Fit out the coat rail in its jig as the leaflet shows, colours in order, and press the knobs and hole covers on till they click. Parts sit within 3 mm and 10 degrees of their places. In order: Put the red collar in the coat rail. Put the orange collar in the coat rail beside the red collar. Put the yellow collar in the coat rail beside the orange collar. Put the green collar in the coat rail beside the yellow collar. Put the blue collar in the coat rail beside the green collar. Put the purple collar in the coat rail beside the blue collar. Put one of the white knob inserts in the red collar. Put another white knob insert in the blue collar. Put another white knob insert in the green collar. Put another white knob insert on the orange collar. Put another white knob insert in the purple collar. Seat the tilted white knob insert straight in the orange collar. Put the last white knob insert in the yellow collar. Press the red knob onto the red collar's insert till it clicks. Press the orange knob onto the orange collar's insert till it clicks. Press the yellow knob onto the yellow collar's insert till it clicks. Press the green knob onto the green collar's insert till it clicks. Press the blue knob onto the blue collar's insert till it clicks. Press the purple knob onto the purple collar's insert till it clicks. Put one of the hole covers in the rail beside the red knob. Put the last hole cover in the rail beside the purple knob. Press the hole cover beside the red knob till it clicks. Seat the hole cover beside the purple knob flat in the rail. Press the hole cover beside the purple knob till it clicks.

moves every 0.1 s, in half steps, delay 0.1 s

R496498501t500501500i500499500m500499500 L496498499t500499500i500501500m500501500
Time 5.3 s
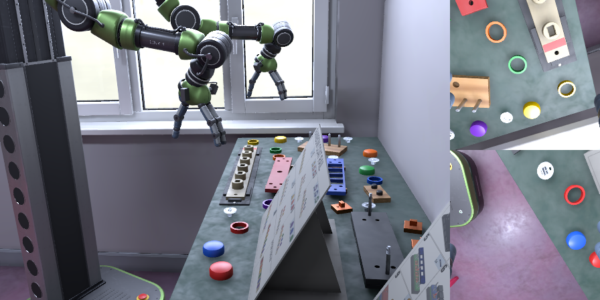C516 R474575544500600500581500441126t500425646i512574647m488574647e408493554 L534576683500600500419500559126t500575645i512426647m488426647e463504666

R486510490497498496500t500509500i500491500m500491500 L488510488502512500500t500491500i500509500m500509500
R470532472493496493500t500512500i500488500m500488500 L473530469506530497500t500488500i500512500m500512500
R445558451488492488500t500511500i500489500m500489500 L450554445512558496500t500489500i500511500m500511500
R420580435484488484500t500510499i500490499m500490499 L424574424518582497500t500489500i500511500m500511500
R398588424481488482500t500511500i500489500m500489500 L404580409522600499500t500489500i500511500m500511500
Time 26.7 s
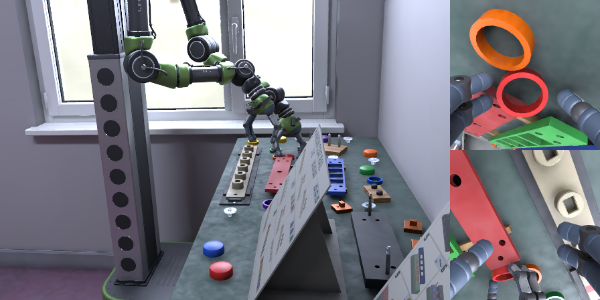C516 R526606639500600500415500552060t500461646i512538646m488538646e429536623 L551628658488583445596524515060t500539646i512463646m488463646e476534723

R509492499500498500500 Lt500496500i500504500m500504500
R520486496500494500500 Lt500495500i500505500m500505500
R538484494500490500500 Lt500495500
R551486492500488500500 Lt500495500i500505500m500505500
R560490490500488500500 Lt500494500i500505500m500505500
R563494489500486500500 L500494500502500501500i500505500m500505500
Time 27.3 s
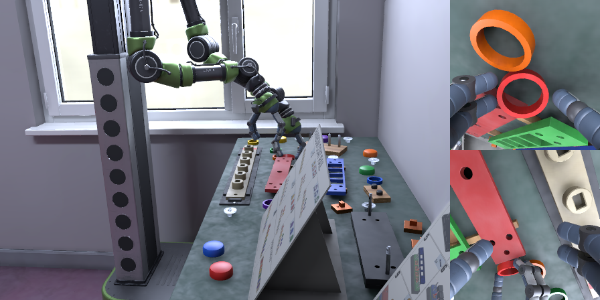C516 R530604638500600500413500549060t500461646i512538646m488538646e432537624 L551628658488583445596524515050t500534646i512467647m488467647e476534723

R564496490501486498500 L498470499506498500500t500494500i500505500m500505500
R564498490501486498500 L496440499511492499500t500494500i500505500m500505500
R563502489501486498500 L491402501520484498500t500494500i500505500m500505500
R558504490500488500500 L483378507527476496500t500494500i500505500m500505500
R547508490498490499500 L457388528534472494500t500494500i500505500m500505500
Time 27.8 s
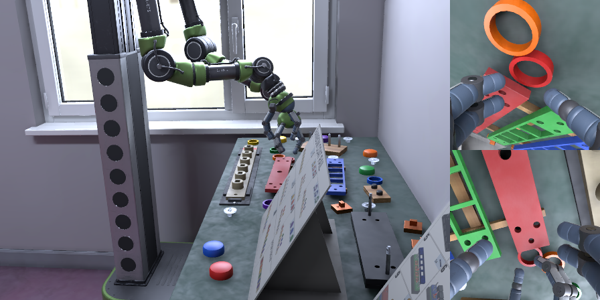C516 R543604636500600500408500540060t500461646i512538646m488538646e443537627 L551621658490586449595523519034t500526646i512474647m488474647e472535724

R534512494498492499500 L428418552537468496500t500494500i500505500m500505500
R518510497 L402452573539468498500t500494500i500505500m500505500
R508506501501496498500 L388476583537468502500t500494500i500505500m500505500
L380490589537468504500t500494500i500505500m500505500
L381502587538468506500t500494500i500505500m500505500
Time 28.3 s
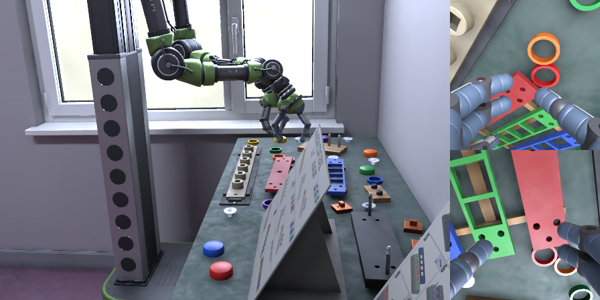C516 R550606635500600500406500535060t500461646i512538646m488538646e449536627 L538606668500595470590513542019t500517646i512481647m488481647e457537733

L400532574538470506500t500494500i500505500m500505500
L423562554535472508500t500494500i500505500m500505500
L453578535529478508500t500494500i500505500m500505500
L475572517521484507500i500505500m500505500
L489550507i500505500m500505500
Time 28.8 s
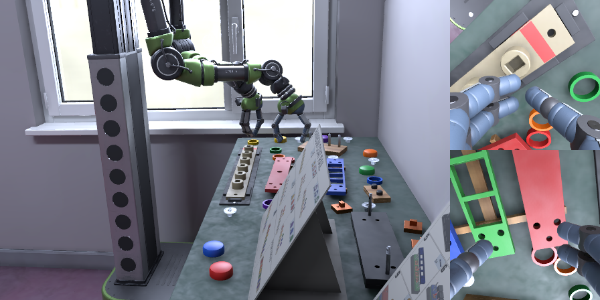C516 R550606635500600500406500535060t500461646i512538646m488538646e449536627 L520613682500600493579504561003t500508646i512488647m488488647e452537739

R498498499 L495526503506494502500i500505500m500505500
Li500505500m500505500
Lt500496498i500502499m500502499
Lt500491496i500505497m500505497
Lt500489494i500507496m500507496
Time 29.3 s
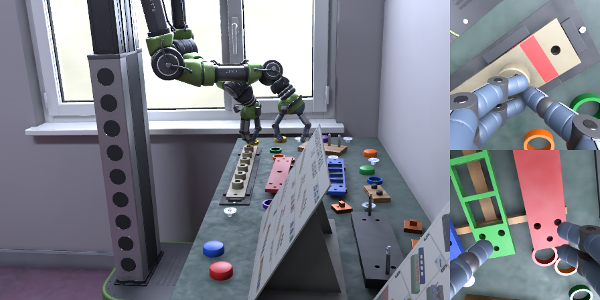C516 R550606635500600500406500535060t500461646i512538646m488538646e449536627 L519619683498600498576502565000t500506646i512494647m488494647e454537736

R499498497 L498498499t500488494i500509496m500509496
R497492489500504500500 L498482499500502500500t500500498i500499499m500499499
R494486475500508500500 L505462497500504500500t500520502i500482502m500482502
R489484456500512500500 L532434479500514500500t500532502i500475502m500475502
R488488441500516500500 L565418456501524498500i500470501m500470501
